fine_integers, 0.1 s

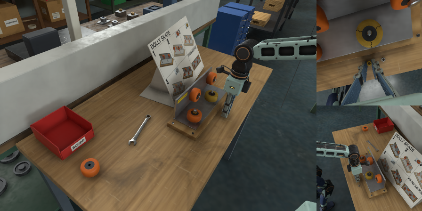R 265 -508 25, 0 0 -100, -35 -94 0, 17. Camera 408 220 615, 16 -74 -65, -97 -25 5
26503,-50778,2500,-30897,5604,-11,1678

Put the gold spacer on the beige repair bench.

26498,-50778,2279,-30890,5603,1,955
